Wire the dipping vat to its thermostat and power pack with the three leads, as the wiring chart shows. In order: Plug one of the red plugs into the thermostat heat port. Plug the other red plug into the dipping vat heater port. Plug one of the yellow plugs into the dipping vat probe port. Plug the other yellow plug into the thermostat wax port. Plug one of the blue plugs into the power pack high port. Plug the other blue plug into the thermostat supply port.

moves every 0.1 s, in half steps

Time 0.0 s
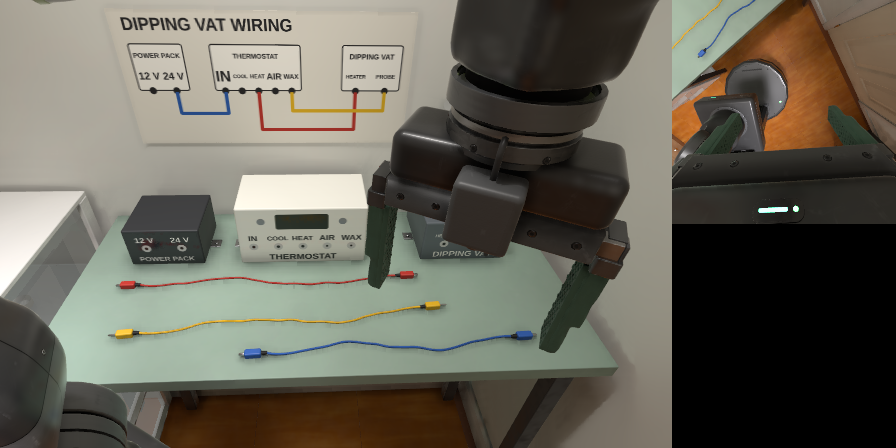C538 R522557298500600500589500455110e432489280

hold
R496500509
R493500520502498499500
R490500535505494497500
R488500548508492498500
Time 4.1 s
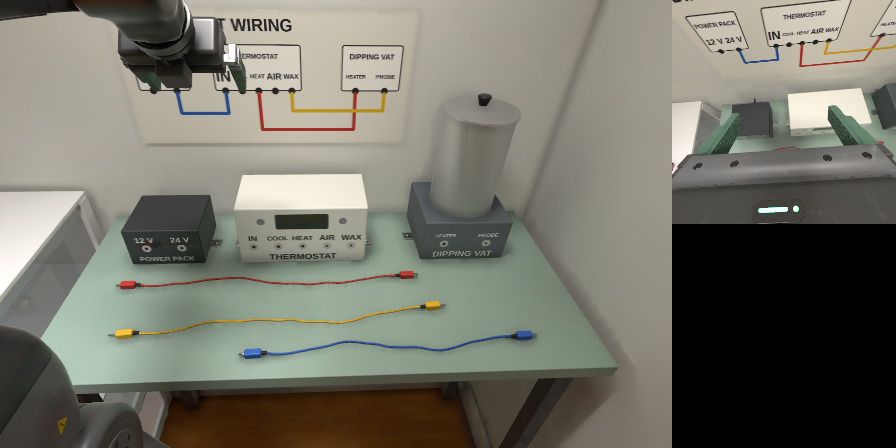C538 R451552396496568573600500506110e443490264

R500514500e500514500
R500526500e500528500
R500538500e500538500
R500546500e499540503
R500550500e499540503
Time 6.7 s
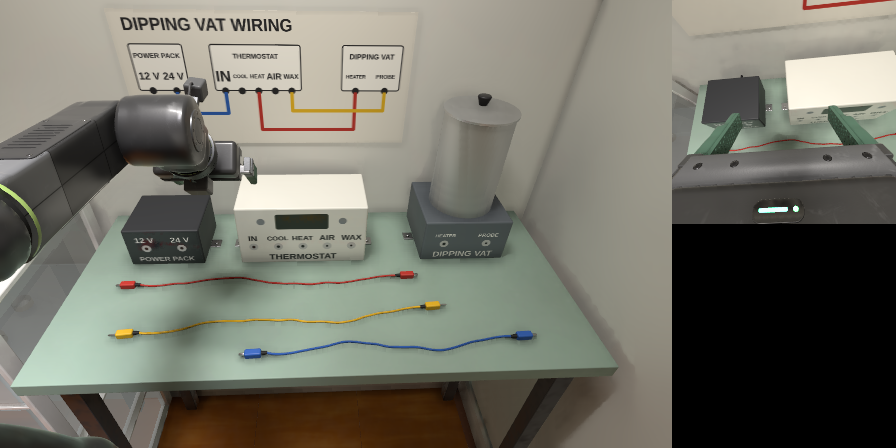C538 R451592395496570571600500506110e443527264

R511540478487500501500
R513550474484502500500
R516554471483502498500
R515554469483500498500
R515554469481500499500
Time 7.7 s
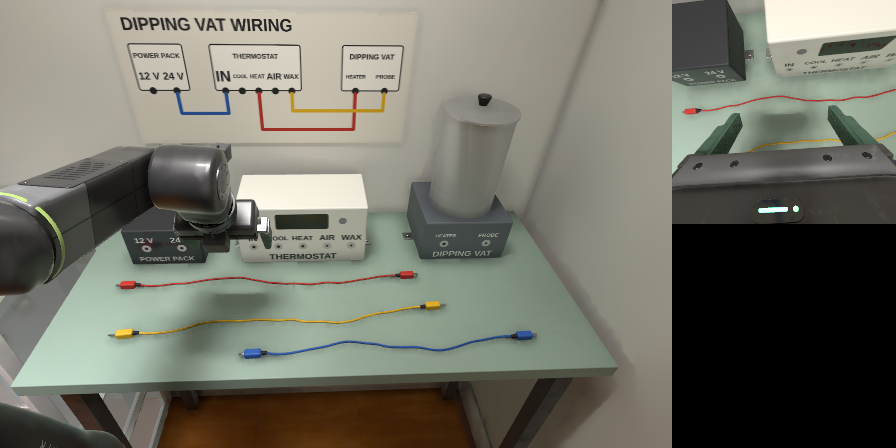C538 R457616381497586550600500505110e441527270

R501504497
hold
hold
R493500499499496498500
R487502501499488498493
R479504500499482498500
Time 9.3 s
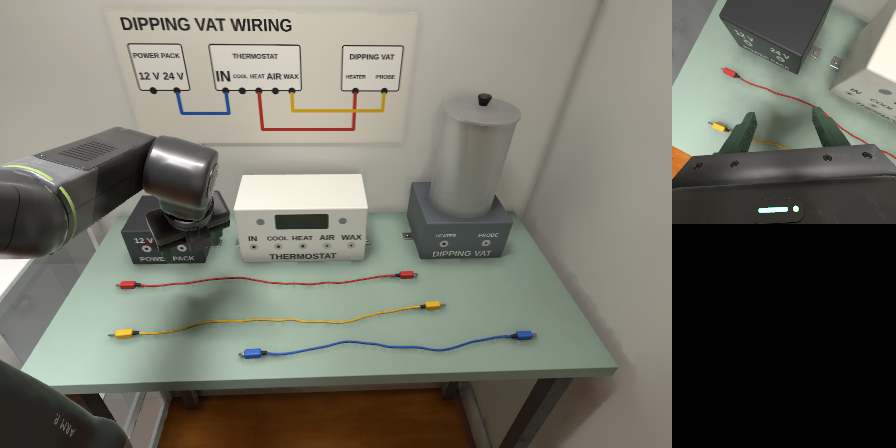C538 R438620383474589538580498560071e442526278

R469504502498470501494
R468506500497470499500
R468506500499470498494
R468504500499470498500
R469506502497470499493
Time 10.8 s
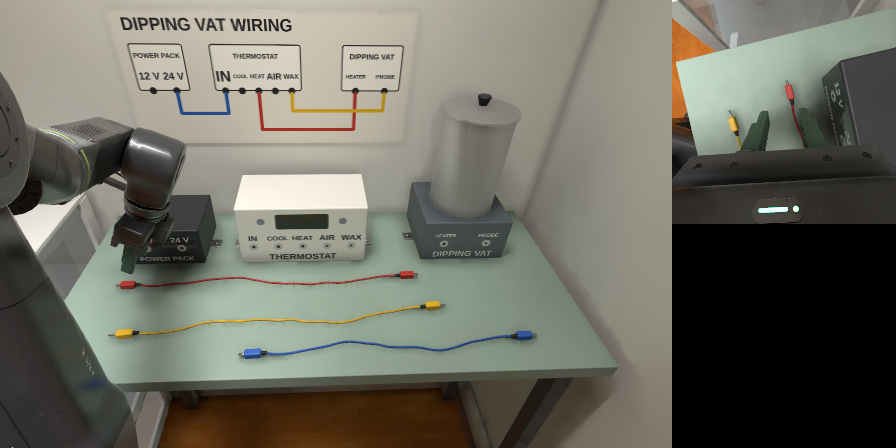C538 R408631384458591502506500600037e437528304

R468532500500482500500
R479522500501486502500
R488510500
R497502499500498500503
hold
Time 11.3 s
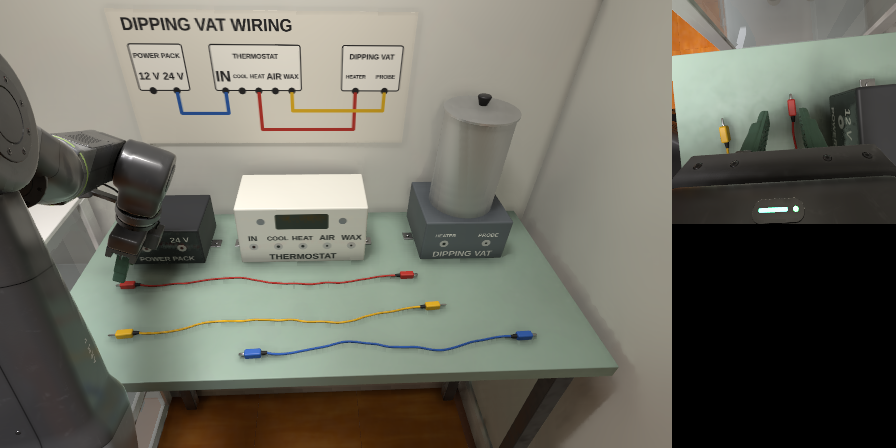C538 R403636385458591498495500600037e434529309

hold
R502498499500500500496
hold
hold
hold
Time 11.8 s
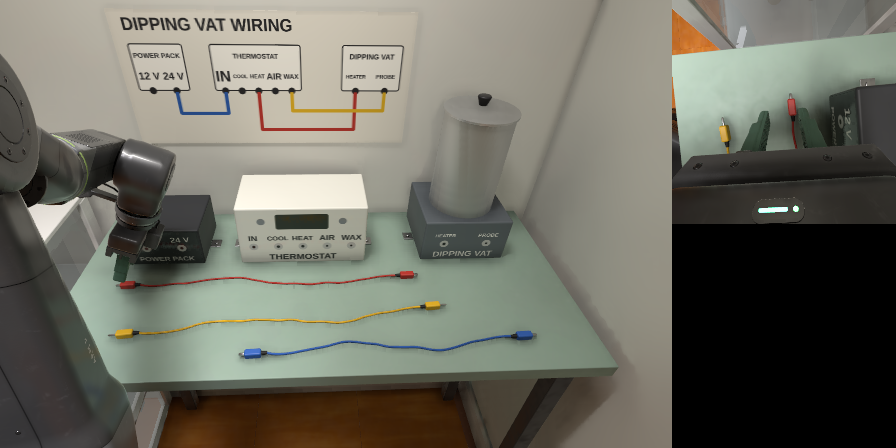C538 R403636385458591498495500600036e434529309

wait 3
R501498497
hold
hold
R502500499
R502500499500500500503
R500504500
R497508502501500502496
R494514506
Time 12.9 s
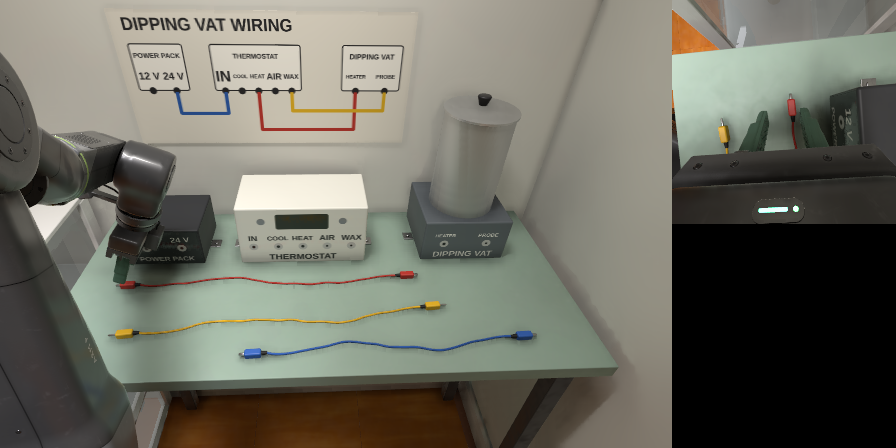C538 R403637385458591498495500600039e434529310

R495516507503498501491
R493520508
R492522507502498499500
R496520505
R498518501
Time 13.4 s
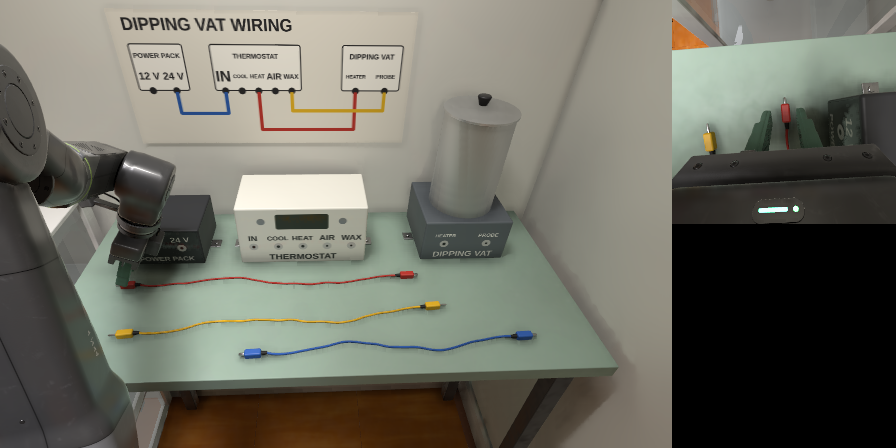C538 R401642387458591498493499600030e432531315

R498516501
R498512501
hold
hold
hold
R501500497
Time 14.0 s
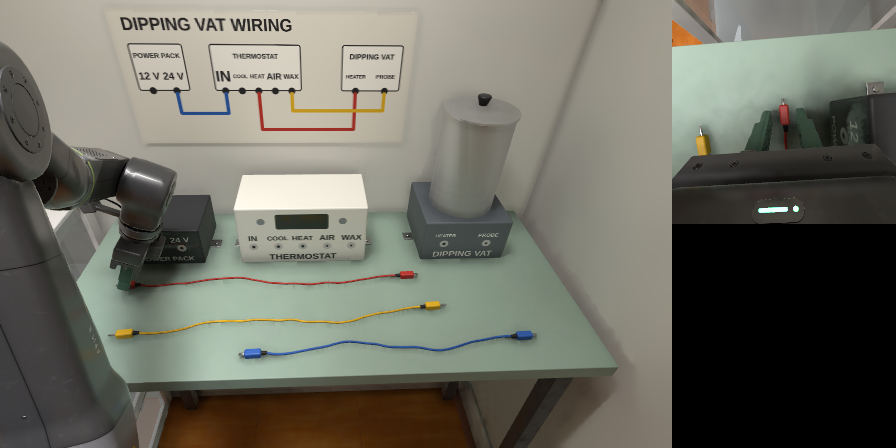C538 R401645388458591498493499600030e431532317

R502502499
R502504499
hold
R499502498
R499504498
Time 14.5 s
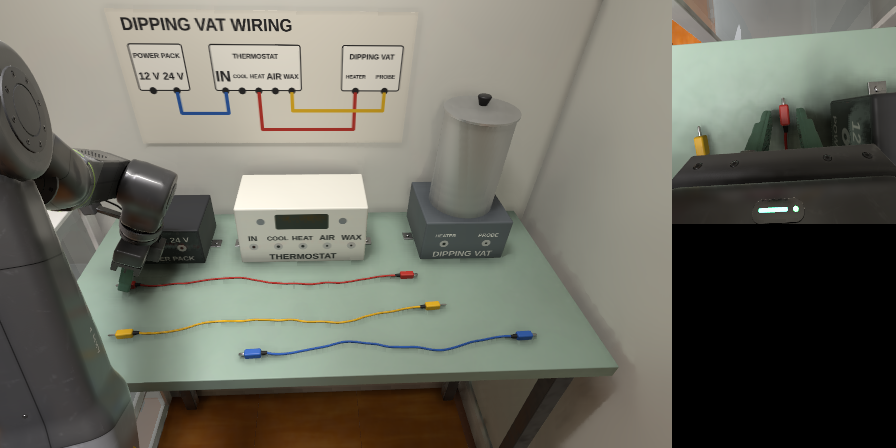C538 R401646388458591498493499600030e431532317

R500506500
R502506499
R502504499
R502502499
R502502499
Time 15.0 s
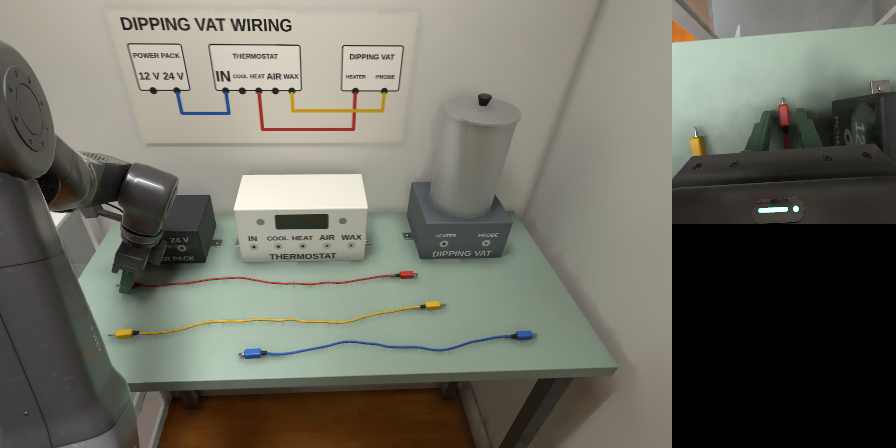C538 R401648388458591498493499600030e431532319

R502504499
hold
R501502497
R501502497
R501504497
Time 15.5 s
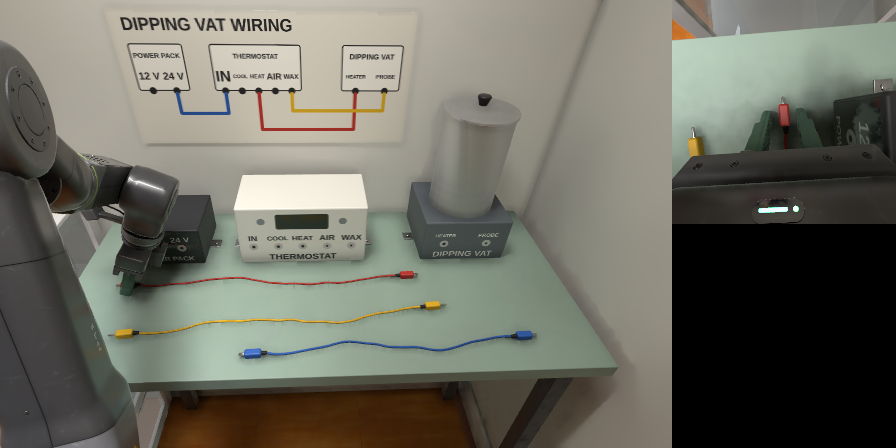C538 R401649388458591498493499600030e431532319

R502504499
R502498499
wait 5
R499480498
R499464498
R502472499
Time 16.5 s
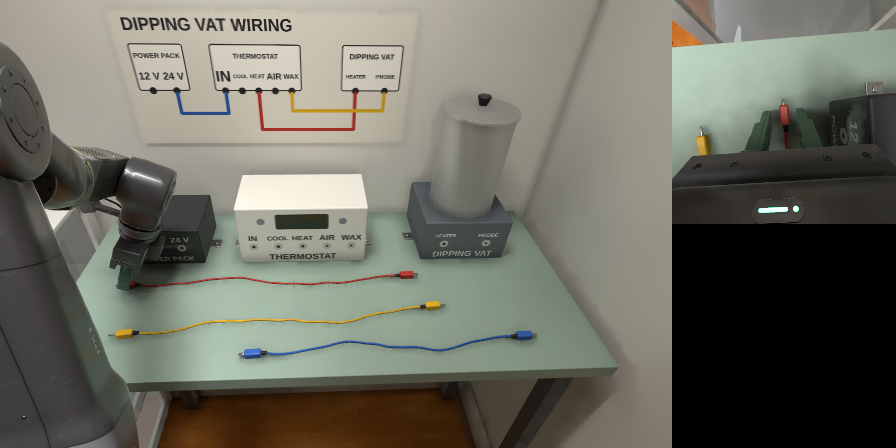C538 R401644388458591499493498600030e432531317

R502492499
hold
hold
hold
R501502497
R501506497
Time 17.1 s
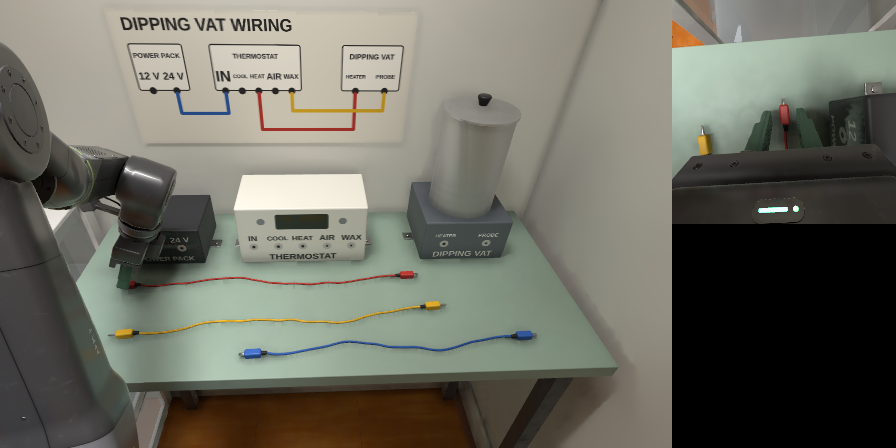C538 R401644387458591499493499600030e432531316

R500510500
R500510500
R501512497501500502500
R501510497
R502508499
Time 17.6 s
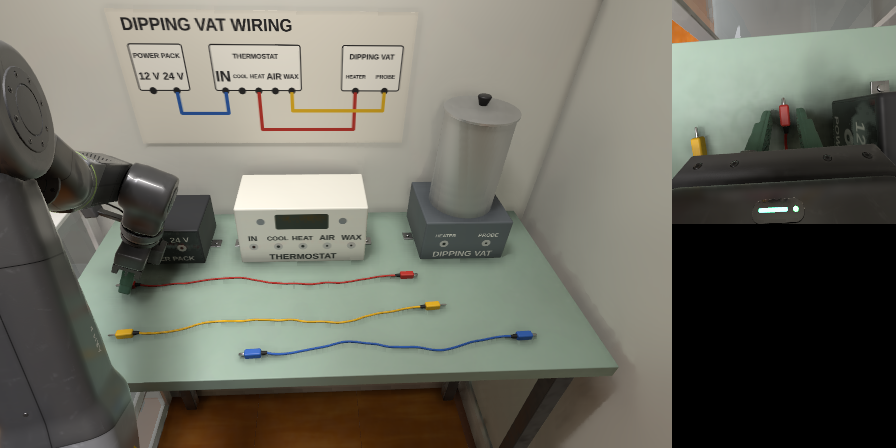C538 R401647387458591499493498600030e431532318

R503506501
R502504499
hold
hold
R500498500500498500470
hold
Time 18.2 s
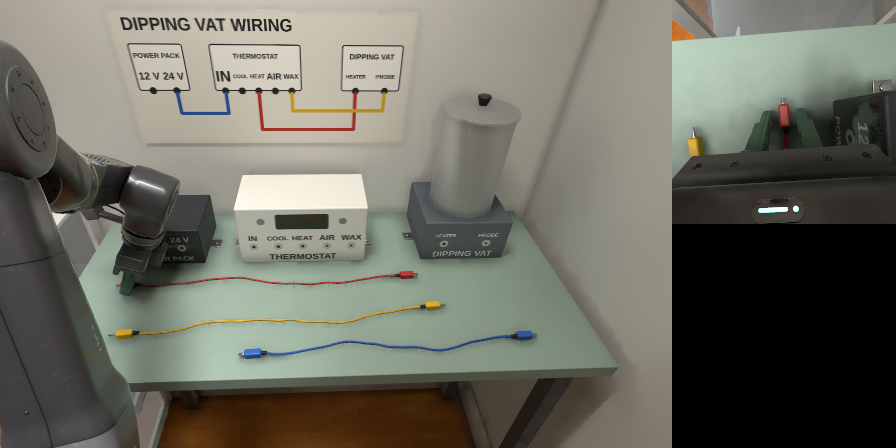C538 R401648388458591498493498600030e431532319

hold
hold
hold
hold
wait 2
R503490496500502500500
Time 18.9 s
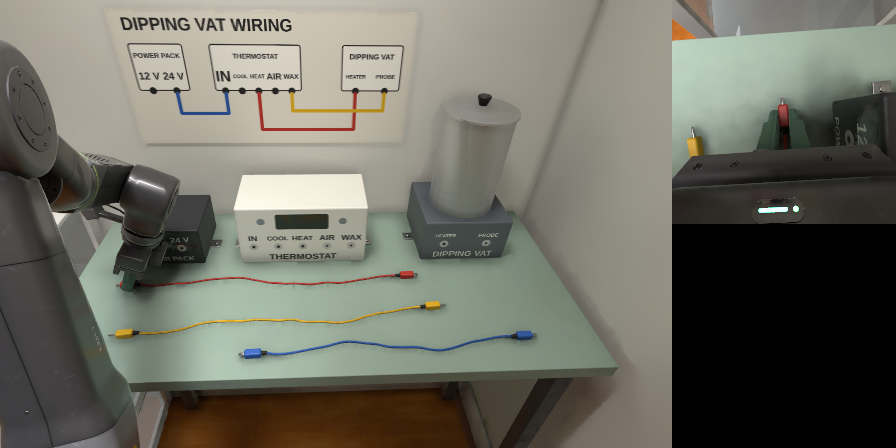C538 R401648388458591498493498600012e431532319

R504478495500504500500
R507462492500506500500
R508454491498508501500
R517454493498512501500
R528462496497520499500
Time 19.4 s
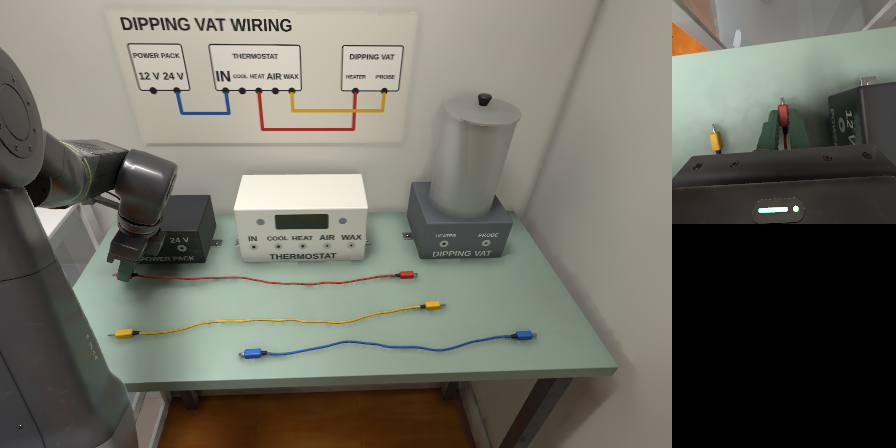C538 R403639386457590501500499600012e434530311

R536470495499524498500
R541474495500526500500
R542476497500528500500
R540478498500530500500
R538476499500530500500
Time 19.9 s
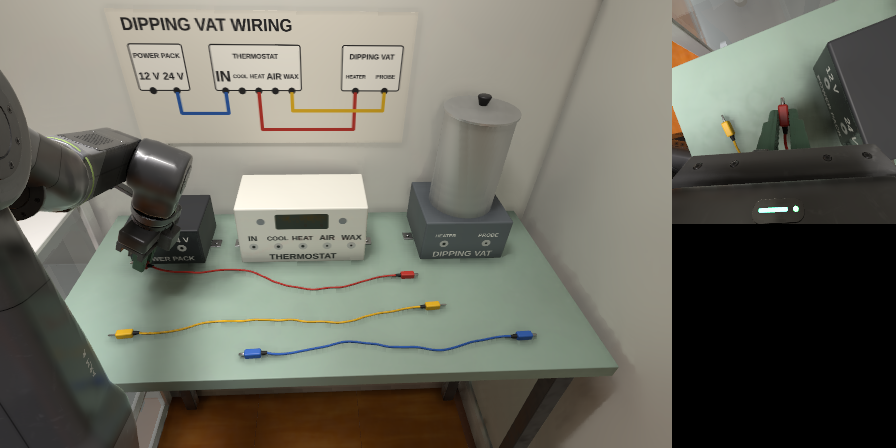C538 R413632386459591511525500597012e438527301

R541476500500528500500
R546486500500528500500
R549496502500528500500
R549500505502528499500
R549500505501528497500
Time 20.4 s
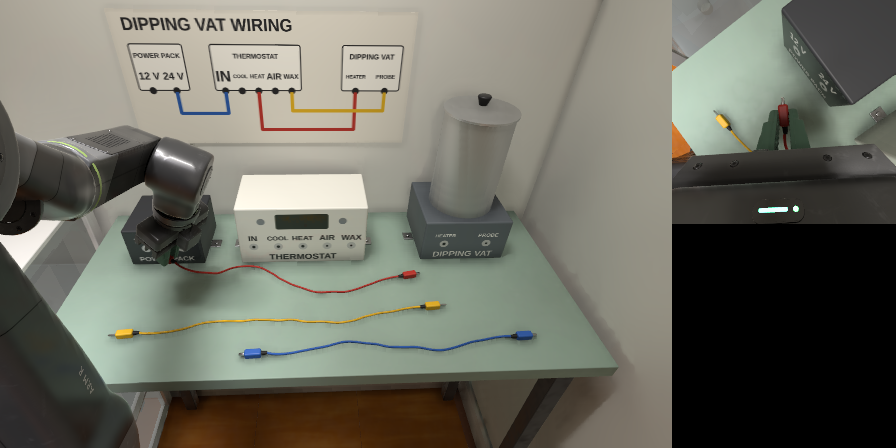C538 R426629386463590522550500586012e440526294

R549500505499528498500
R547500506500530500500
R548502503500530500500
R551504501500528500500
R552504503500528500500
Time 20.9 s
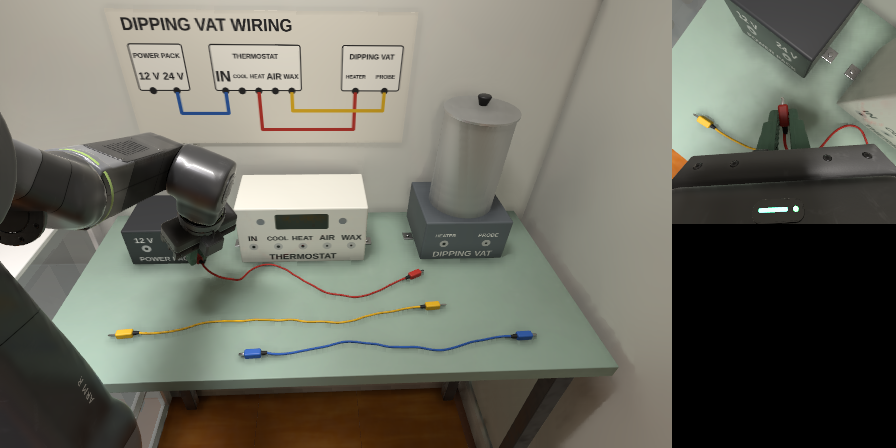C538 R439629387470591530572500570012e441526292

R553504505500528500500
R550504504501528497500
R548504500501528497500
R548504500500528500500
R550504499500530500500
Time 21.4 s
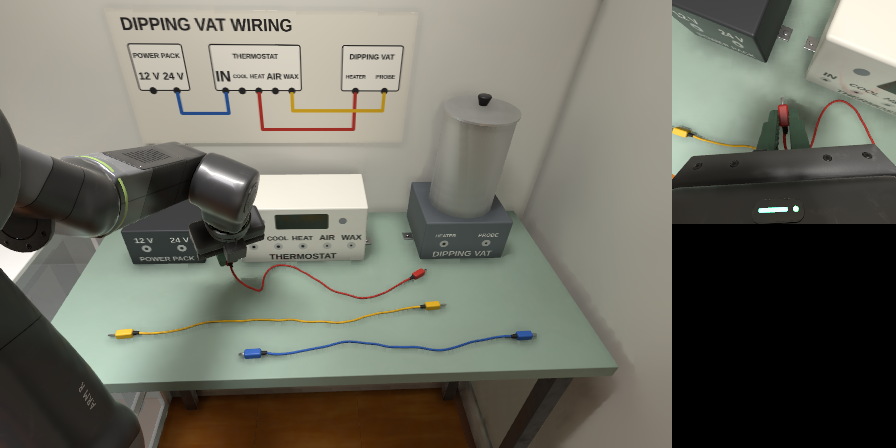C538 R453630388480591537588500548012e442526292

R551502501500530500500
R550500499500528500500
R553500500499528498500
R555502499499528498500
R557510503502524499500
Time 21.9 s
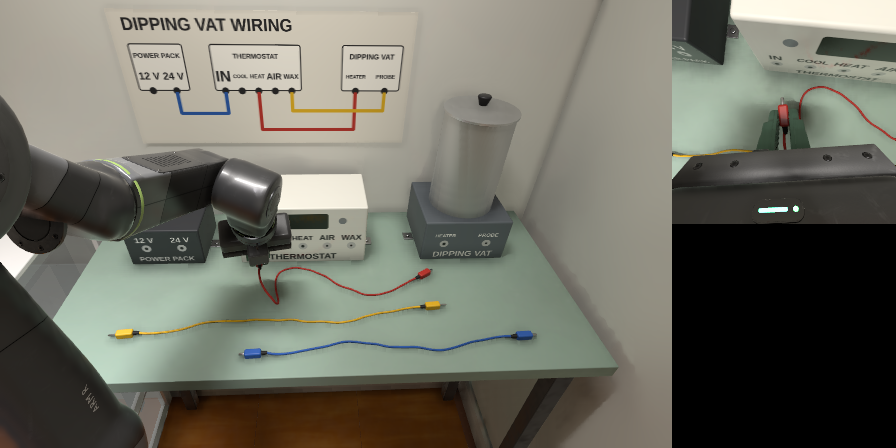C538 R467631388491591541597500522012e443526292

R557518507502518499500
R557522511500516500500
R554522513499514498500
R546522513499512498500
R539520512500510500500
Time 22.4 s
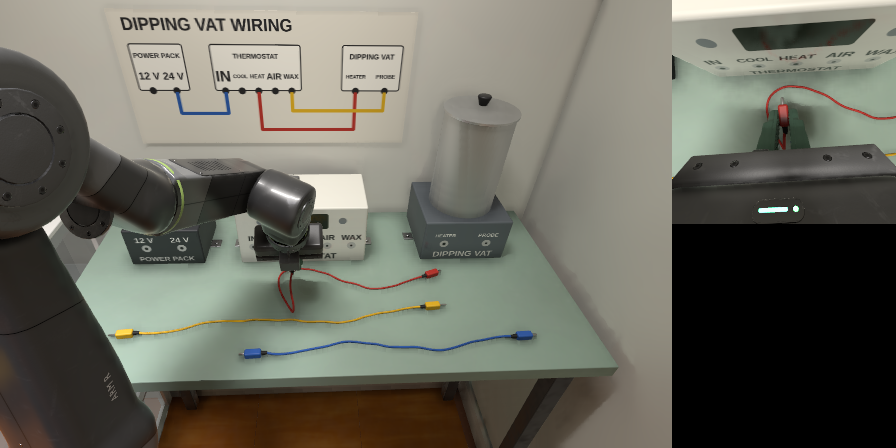C538 R482637391497591542600500508012e447527302

R528516517
R513512518
R504506511
hold
hold
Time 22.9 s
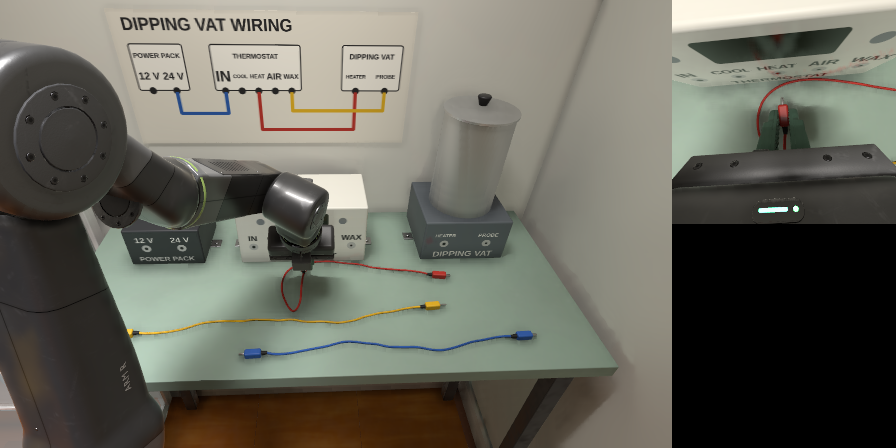C538 R486640395498591542600500506012e449529307

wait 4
R497498499
hold
hold
hold
R499500503
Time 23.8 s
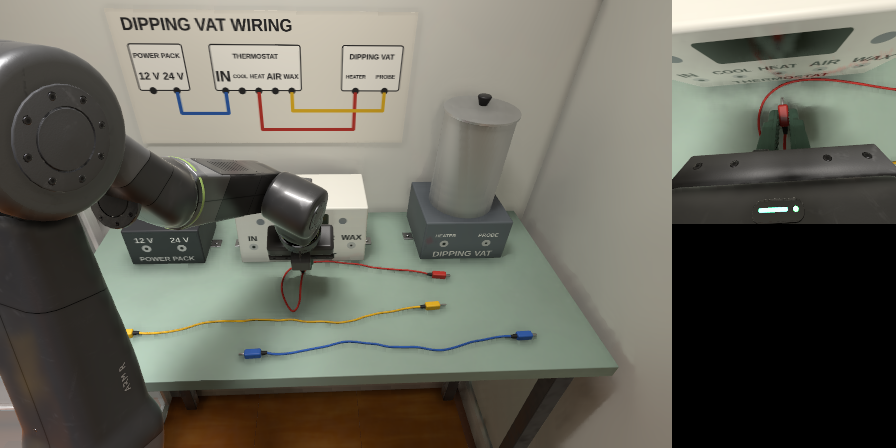C538 R485639395498591542600500506012e449529307

R498500505
R498498508
R498498513
R495498516
R495500516
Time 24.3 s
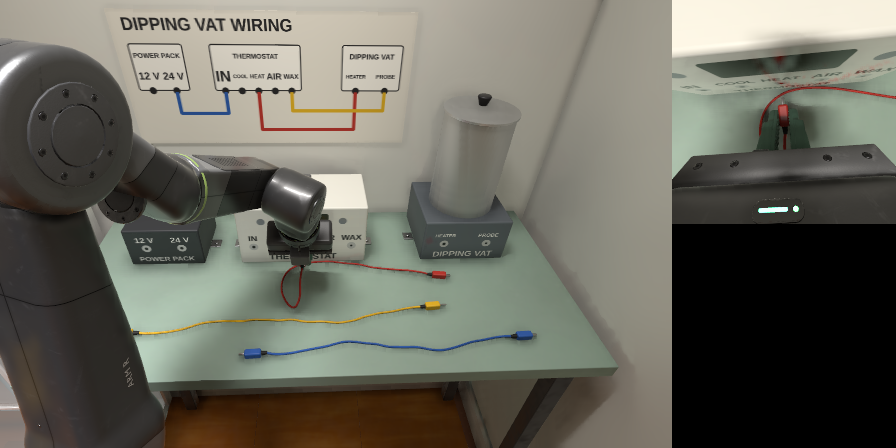C538 R485639398498591542600500506012e450529309

R497500515
R499498514
R499498510
R499498507
hold
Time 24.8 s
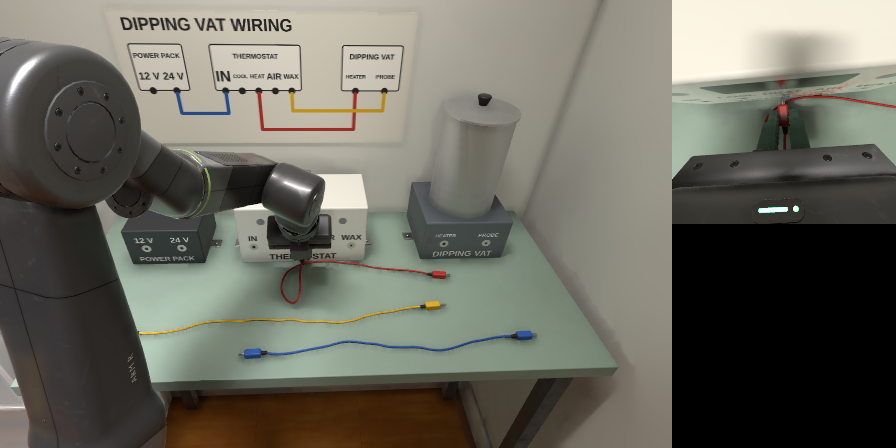C538 R485639402498591542600500506012e450530312

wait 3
R500498500
R499498503
R499496503
R501496502
R501498502
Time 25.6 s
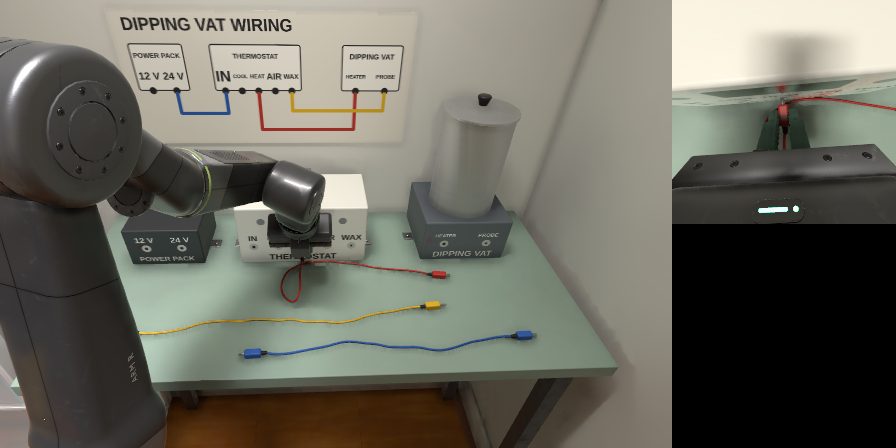C538 R485639402498591542600500505012e450530312

R499500498
hold
R499500498
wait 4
R498500501
R497500504
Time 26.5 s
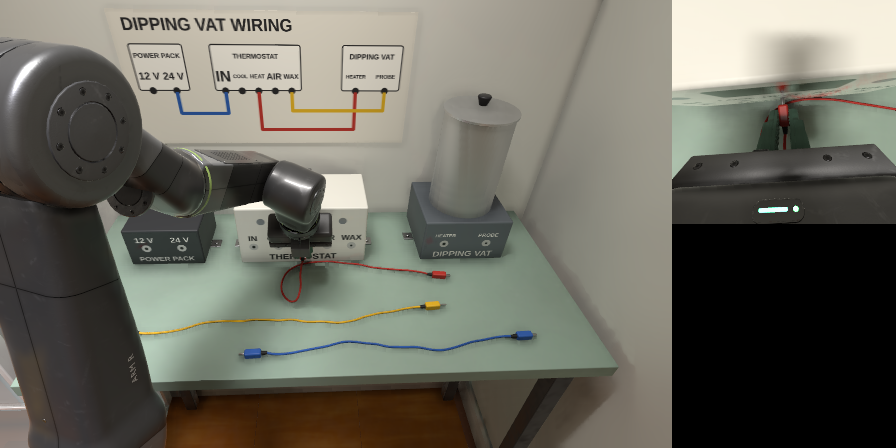C538 R485639402498591542600500505012e450530312

hold
hold
R497500504
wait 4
R497502504
hold
R496500505
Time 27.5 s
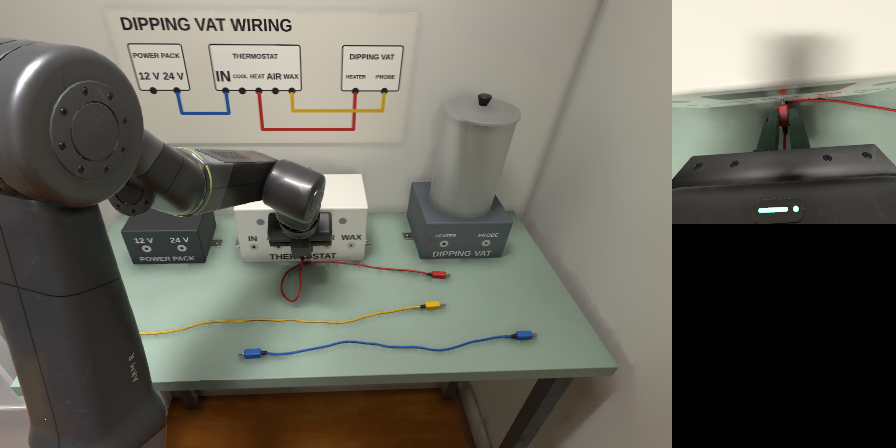C538 R485639403498591542600500505012e450530313

hold
R497498504
R497500504
R498500505502500499500
hold
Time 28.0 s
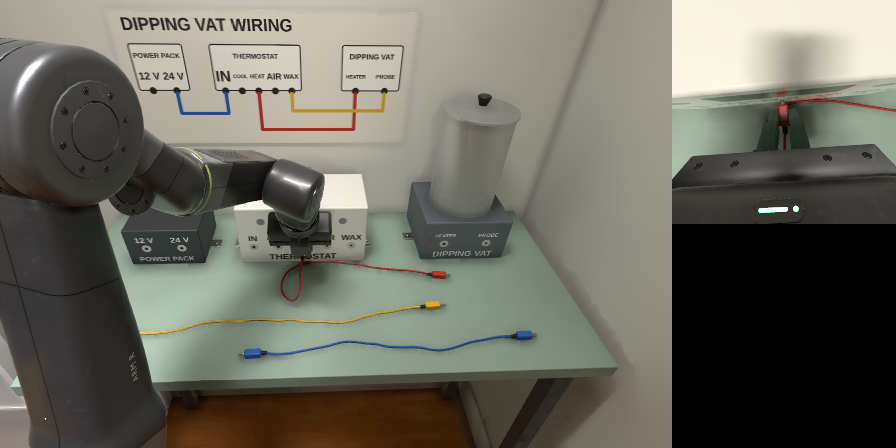C538 R485639403499591542600499505012e450530313

R499500507501498497500
hold
R499500507
R500500509
R500500509500500500500
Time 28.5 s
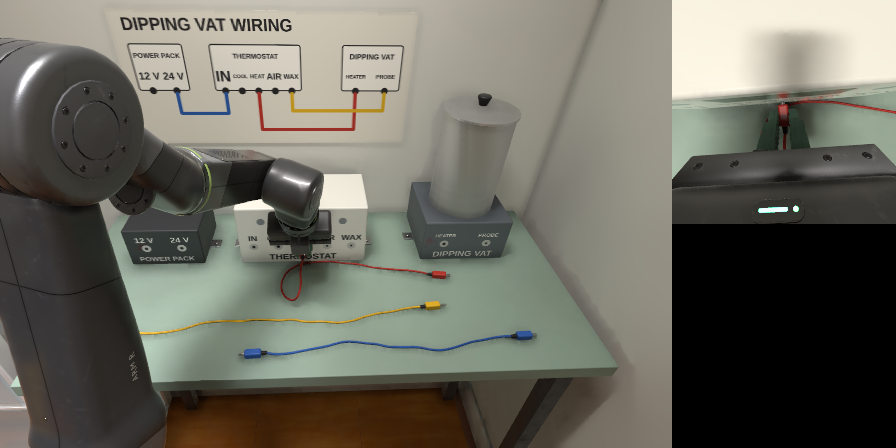C538 R485639403499591541600499506012e450530313

R499500510
R499500510500500500500
R499500510
R500500512500500500500
R500500512500500500500
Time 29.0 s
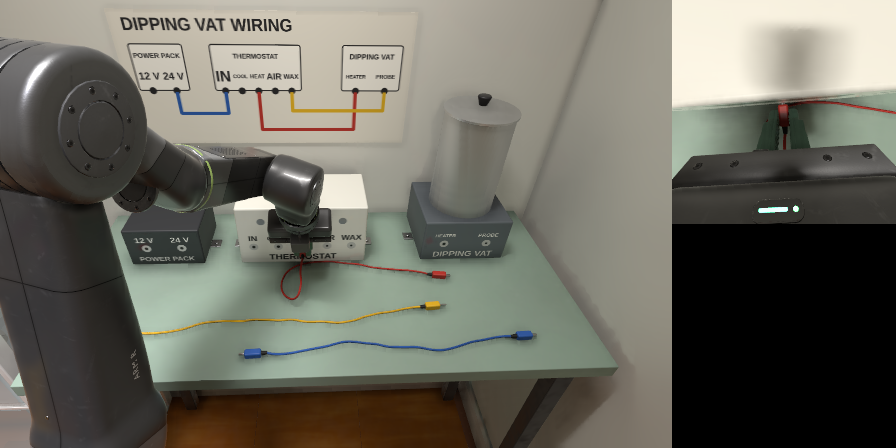C538 R485639404499592539600499506012e450531314

R499498510499498498500
R500500509499498498500
R500500509500500500500
R498500508500500500500
R499500510498500501500
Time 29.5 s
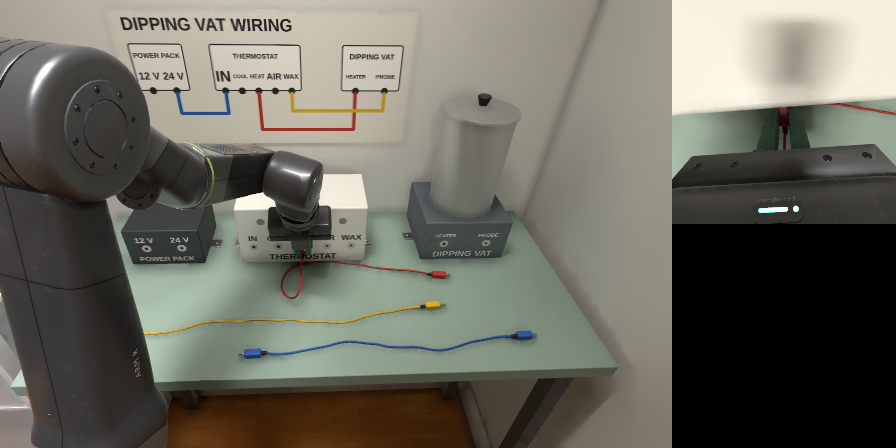C538 R485638404499593536600499506012e450531315

hold
R500500512500498500500
hold
R500500500500500500500
hold
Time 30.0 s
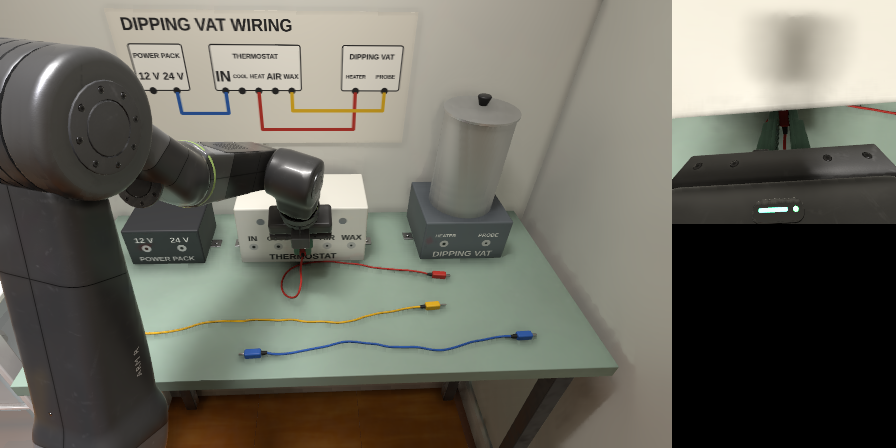C538 R485638404498594535600499506012e450531316

hold
hold
hold
hold
R498500501
hold
R500500500
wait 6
R499500498
hold
hold
R501500497500500500500
hold
hold
R498500497
hold
hold
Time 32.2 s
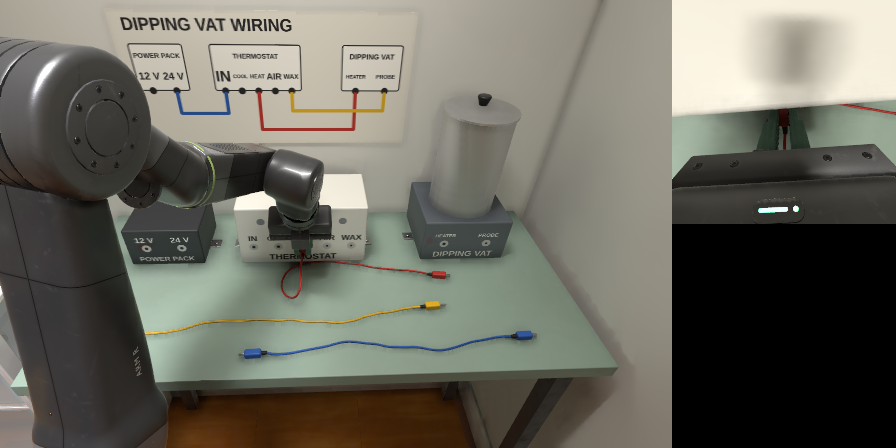C538 R485638404499593535600499506012e450531315

R500500496
hold
R499498498500500500500
R499500498
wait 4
R499500498500500500516
hold
R499500498498500501500
hold
hold
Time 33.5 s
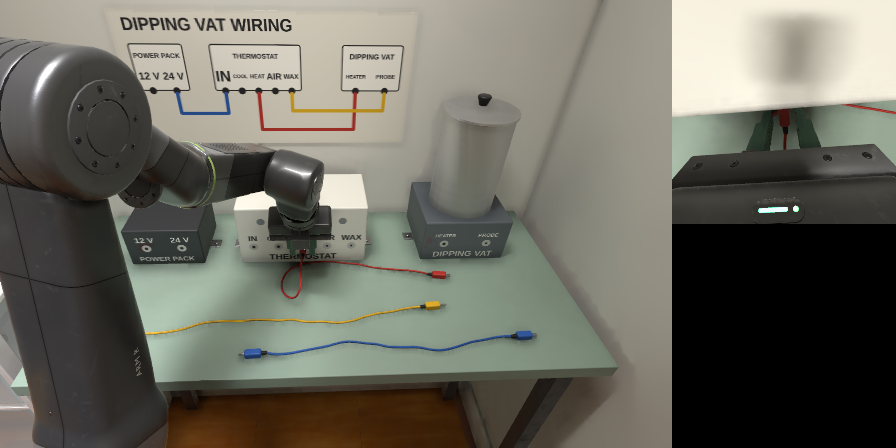C538 R485639404498594535600500506028e450531315

hold
R499488494
R499478487
R500464479
R505456476500502500500
R519460478502510499500
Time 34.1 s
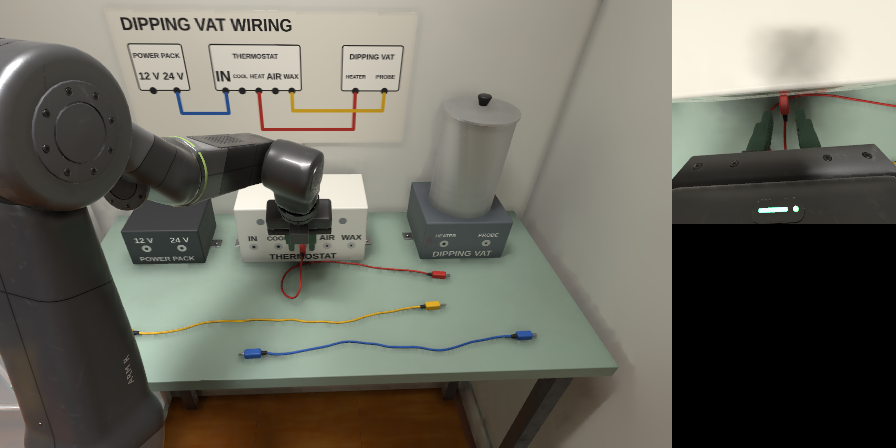C538 R485632401498594535600500505028e449529309

R535472480504520500504
R545480482506528499500
R545482482506530499500
R545482482504530500500
R547482481504530500500
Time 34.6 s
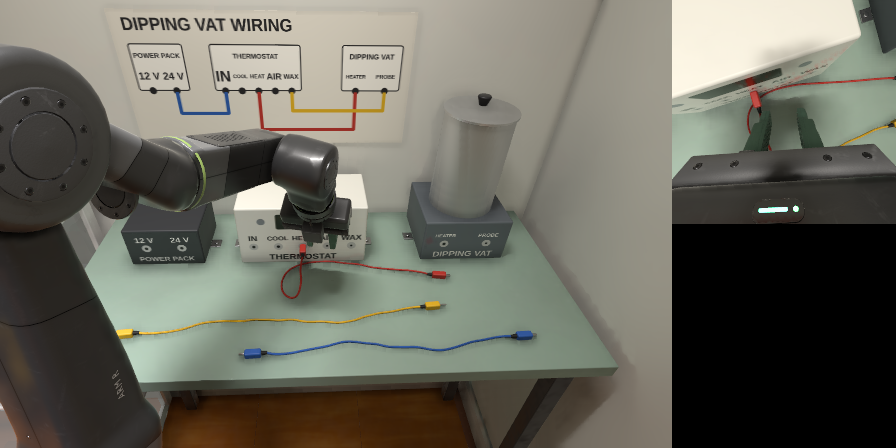C538 R496626396508592539598500481032e449528303

R548482480506528499500
R547482481506528499500
R542490490504530500500
R538498499503530501503
R537502504500530500500
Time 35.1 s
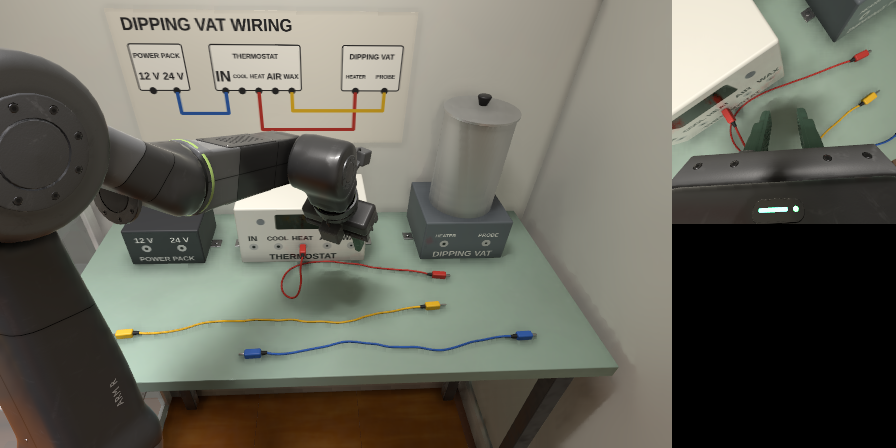C538 R508623392519590539589501455032e450528302

R536502503501530502500
R537502500503530501500
R537502497503530501495
R537502500503530501500
R537504500503530501500
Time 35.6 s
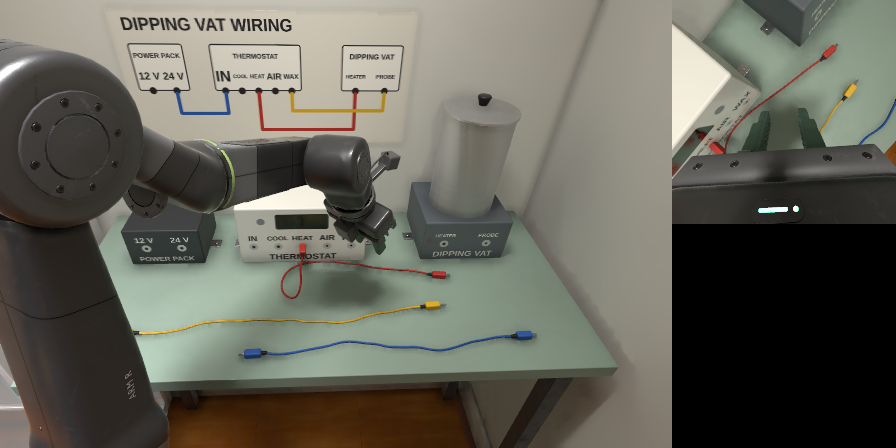C538 R519623393528590534572504431035e453529307

R537504500503530501505
R535502501503530501500
R535502501501530502500
R534502499501530502500
R535500501503530501500
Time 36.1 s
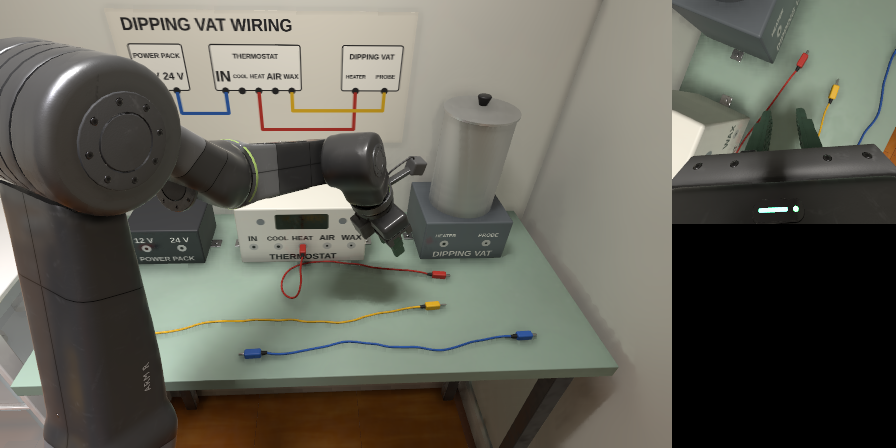C538 R529624393535590526550506413030e457531313

R534500499503528501500
R535502496503528501500
R535502496503530501500
R534500499501530502500
R535502501501530502500
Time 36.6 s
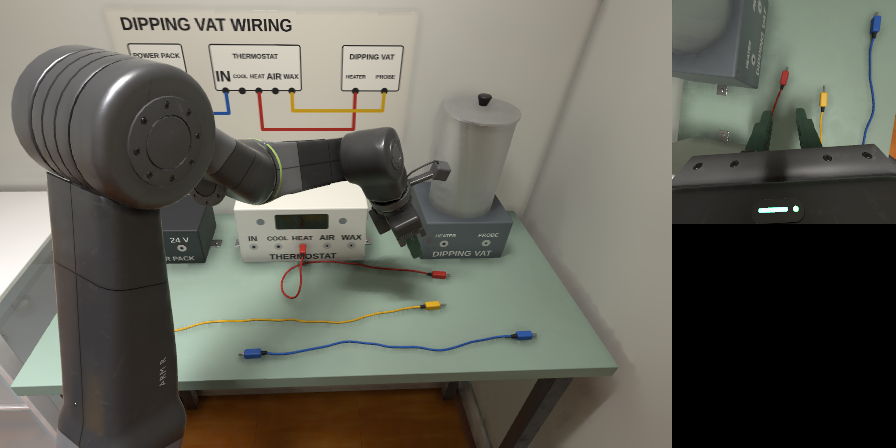C538 R538625393539590519526508404030e461534319

R541516504502528499500
R545528507502524499500
R542534509503522501500
R535534510502520499500
R527528508502514499500
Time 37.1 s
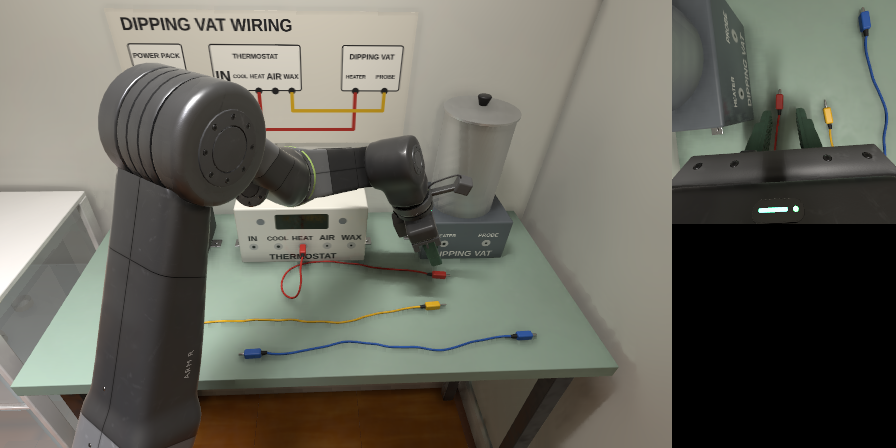C538 R549632395542590510503510400030e469540329

R520518507502510499500
R511508503
hold
hold
hold
hold
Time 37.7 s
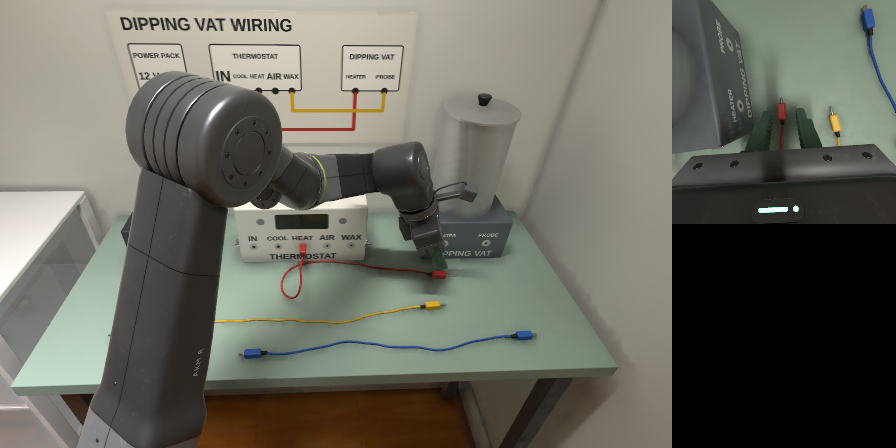C538 R553635396543590508496510401030e472542331

R497502499
R498506501
R498510501500502500504
R500512500
R500512500
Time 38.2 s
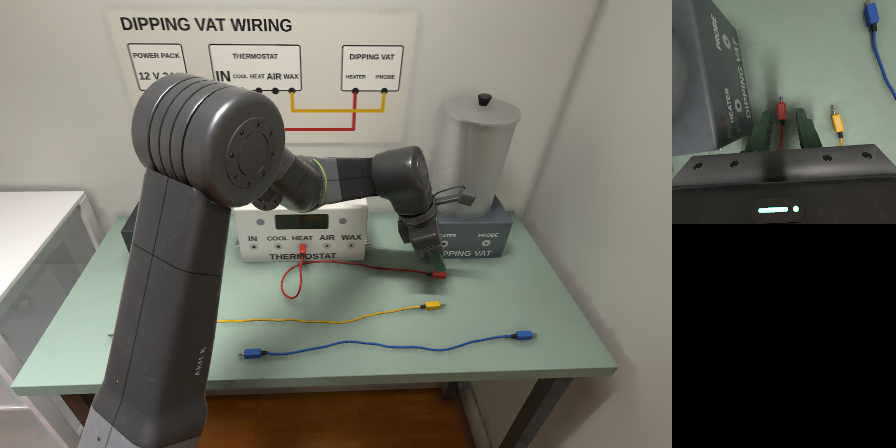C538 R553638397543590507496510401030e472542332

R503510501500502500500
R503508501498502501505
R500508500
R498508501500502500500
R498508501
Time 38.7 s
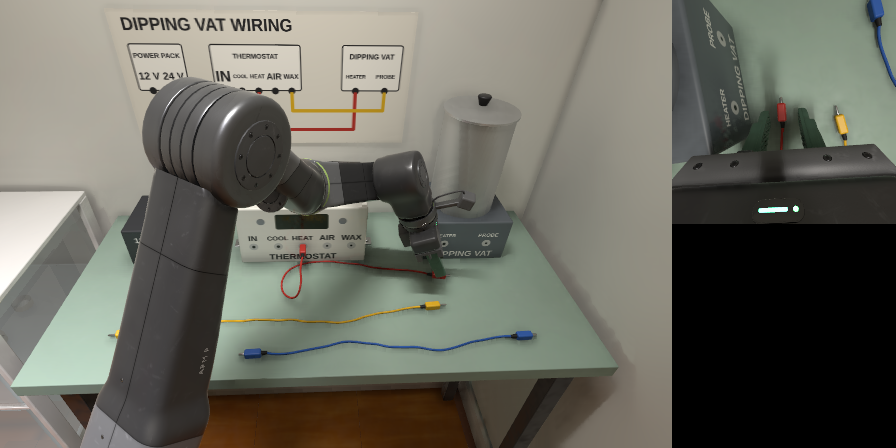C538 R553641397543590506494509401035e473544334

R501508502
R502510499
R502510499500502500503
R499508498
R499508498
